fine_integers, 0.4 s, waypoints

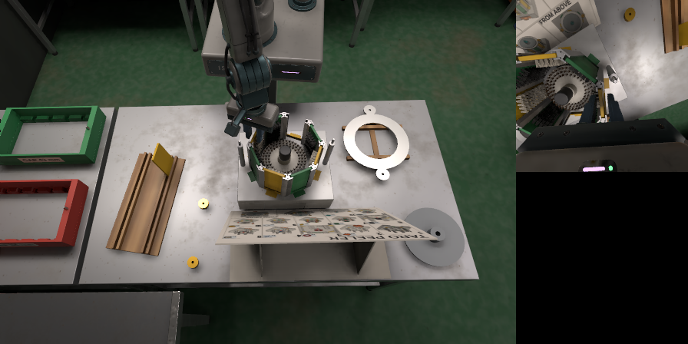R 405 52 175, 0 0 -100, -28 -96 0, 20. Base. Camera 826 125 848, -42 -7 -90, -11 99 -3
40546,5213,17492,-31091,4364,2,1980,0,0,0

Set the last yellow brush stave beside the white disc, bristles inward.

40598,4498,21220,-31109,4285,20,2030,-4,1,2
